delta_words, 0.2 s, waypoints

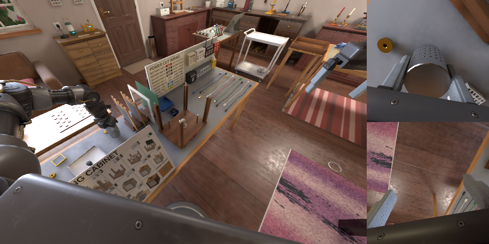R 450 222 308, 0 100 0, -98 0 21, 110. L -451 638 462, 0 100 0, 98 0 -22, 56. Base. Head 12 50. Camera 1454, 0 77 64, 100 0 0

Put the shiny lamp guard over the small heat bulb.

R near 1 L right 9 up 36 near 14 tipaway 0 close 11 B500500500
